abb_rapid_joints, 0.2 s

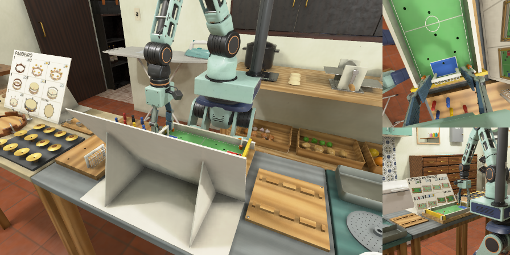R joints 23 26 8 128 -9 26 -98, 388 -103 883, 0 -1 -100, 100 0 0, 86. Torso joints 379. Base. Camera 960 275 1296, -79 -36 -50, -42 91 1
MoveAbsJ [22.6,26.0,7.8,128.1,-8.8,26.3,-97.7], vmax, fine, tool0;
g_MoveTo 85.8;
Set_torso [378.7];
Set_base [0.0,0.0,0.0];

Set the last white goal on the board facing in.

MoveAbsJ [22.6,25.7,7.8,128.1,-8.8,26.5,-97.7], vmax, fine, tool0;
Set_base [-0.1,0.3,0.0];
